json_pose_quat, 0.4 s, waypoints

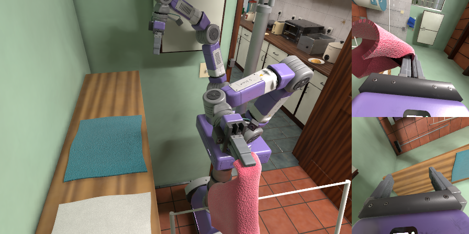R 380 -151 1539, 16 7 -98, 17 98 10, 94. L 261 548 1506, -1 100 -9, 0 9 100, 7. Camera 488 837 1883, -16 -78 -60, -98 19 1
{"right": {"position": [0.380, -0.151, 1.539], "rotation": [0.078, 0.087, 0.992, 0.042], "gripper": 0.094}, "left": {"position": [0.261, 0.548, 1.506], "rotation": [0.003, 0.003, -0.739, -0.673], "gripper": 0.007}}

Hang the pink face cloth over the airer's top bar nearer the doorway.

{"left": {"position": [0.261, 0.533, 1.415], "rotation": [0.004, 0.002, -0.793, -0.610], "gripper": 0.000}}
